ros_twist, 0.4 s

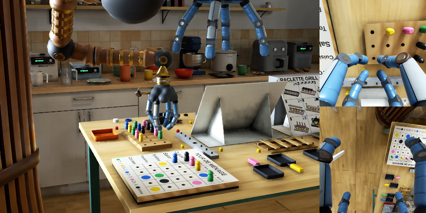R 580 92 477, 0 0 -100, 0 100 0, 195, tips 0 -110 179, 109 0 179, 0 109 179, -109 0 179. L 254 641 100, 0 -1 -100, -99 11 0, 37, tips 0 28 179, 28 0 179, 0 -28 179, -28 0 179. Camera 748 -871 551, -31 92 -23, 95 32 0

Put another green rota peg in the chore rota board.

right_twist: {linear: {x: 0.000, y: 0.000, z: 0.000}, angular: {x: 0.00, y: 0.00, z: 0.00}}
right_gripper: {position: 0.195}
right_thumb: {thumb_x: 0.000, thumb_y: 0.000, thumb_z: 0.000}
right_index: {index_x: 0.000, index_y: 0.000, index_z: 0.000}
right_middle: {middle_x: 0.000, middle_y: 0.000, middle_z: 0.000}
right_ring: {ring_x: 0.000, ring_y: 0.000, ring_z: 0.000}
left_twist: {linear: {x: -0.057, y: 0.103, z: -0.033}, angular: {x: 0.00, y: 0.00, z: 0.00}}
left_gripper: {position: 0.037}
left_thumb: {thumb_x: 0.000, thumb_y: 0.000, thumb_z: 0.000}
left_index: {index_x: 0.000, index_y: 0.000, index_z: 0.000}
left_middle: {middle_x: 0.000, middle_y: 0.000, middle_z: 0.000}
left_ring: {ring_x: 0.000, ring_y: 0.000, ring_z: 0.000}
